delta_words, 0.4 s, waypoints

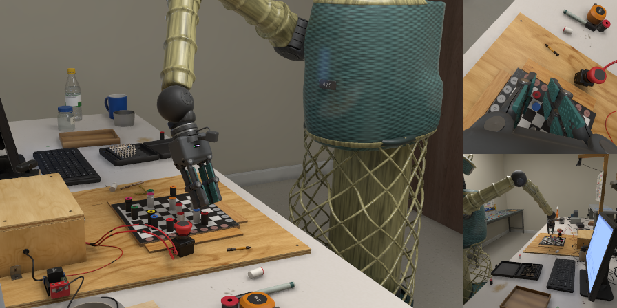R -52 484 1263, 33 87 -37, -76 0 -65, 25. Camera 562, 0 29 96, 100 -1 0

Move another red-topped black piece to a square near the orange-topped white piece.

R right 3 down 24 near 2 tipaway 0
